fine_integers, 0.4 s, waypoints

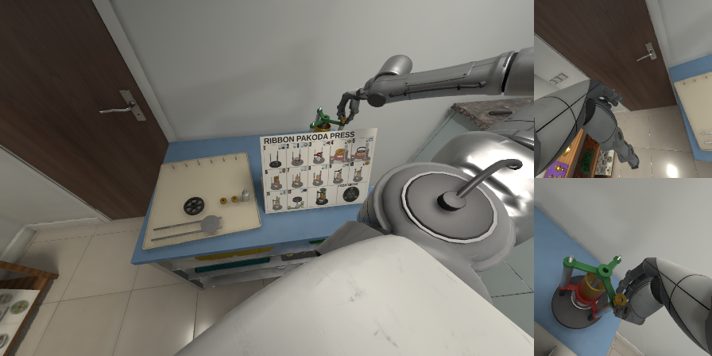R 474 -691 226, -1 0 -100, 95 -33 -1, 19, tips 16 32 134, 26 69 135, 7 68 135, -11 47 60. L 583 313 465, 0 0 -100, -100 0 0, 104, tips 9 10 133, 25 -112 135, 7 -113 135, -11 -113 131. Base. Head -35 50. Camera 117 -45 641, 52 -36 -77, -57 -82 0
47444,-69124,22563,-25512,-18198,137,1945,1562,3247,13366,2626,6851,13492,674,6774,13484,-1090,4687,6020,58299,31271,46491,22209,-22189,-47,10370,877,991,13309,2492,-11246,13485,652,-11257,13531,-1135,-11317,13131,0,0,0,-6108,8795

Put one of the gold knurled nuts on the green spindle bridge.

47458,-69067,22524,-30318,-8186,-14,469,1246,4151,13118,2524,6408,13376,654,5988,13192,-1089,4694,6022,58274,31276,46506,22212,-22192,-14,10370,877,991,13309,2491,-11246,13485,652,-11257,13531,-1135,-11317,13131,3,2,2,-6095,8790
